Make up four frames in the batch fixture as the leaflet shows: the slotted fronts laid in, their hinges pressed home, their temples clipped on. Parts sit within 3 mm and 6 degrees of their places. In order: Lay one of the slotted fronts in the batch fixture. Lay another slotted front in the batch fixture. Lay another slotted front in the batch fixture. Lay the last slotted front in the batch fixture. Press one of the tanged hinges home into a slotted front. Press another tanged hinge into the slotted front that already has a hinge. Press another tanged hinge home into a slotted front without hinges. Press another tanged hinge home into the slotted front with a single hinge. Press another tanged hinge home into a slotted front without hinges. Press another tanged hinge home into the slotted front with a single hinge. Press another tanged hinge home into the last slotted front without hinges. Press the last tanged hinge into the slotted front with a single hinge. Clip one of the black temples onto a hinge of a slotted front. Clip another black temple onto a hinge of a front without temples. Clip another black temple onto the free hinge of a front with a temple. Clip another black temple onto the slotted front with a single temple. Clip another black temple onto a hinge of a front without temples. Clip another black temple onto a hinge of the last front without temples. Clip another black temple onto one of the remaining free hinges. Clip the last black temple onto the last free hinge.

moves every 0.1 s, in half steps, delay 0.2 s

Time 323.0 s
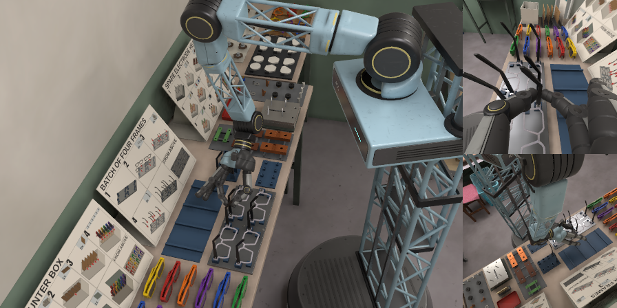C545 R477821518473557422405499532003t500485675i530602674m500511678r470594676e471669557

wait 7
R499500498
R499502498
R500504497
R502506499
R500506500
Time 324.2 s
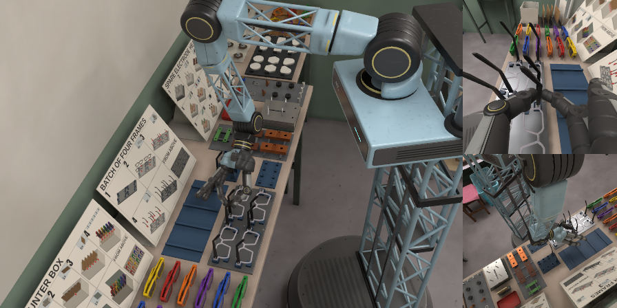C545 R476821518473557422405499532003t500485675i530602674m500511678r470594676e471670557

R500506500
R500506500
R500506500
R500506500
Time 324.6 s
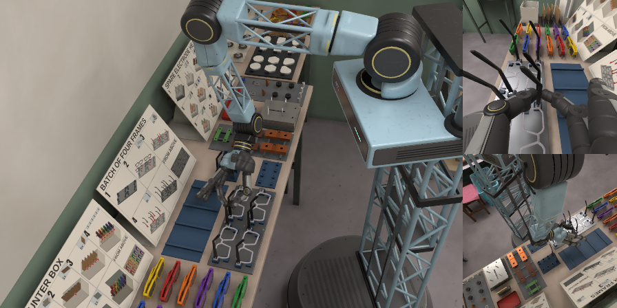C545 R476823518473557422405499532003t500485675i530602674m500511678r470594676e470671557

R500506500
hold
R501504502
R501504502
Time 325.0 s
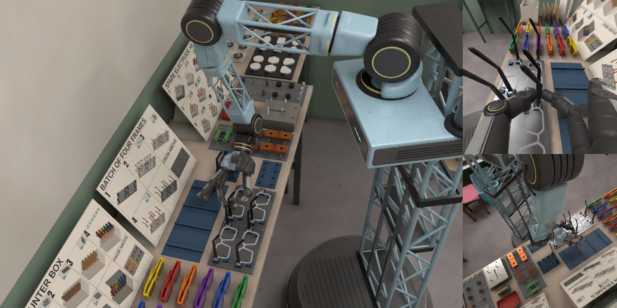C545 R476824518473557422405499532003t500485675i530602674m500511678r470594676e470672558

R501506502
R502506499
R502504499501500502500
R500504500
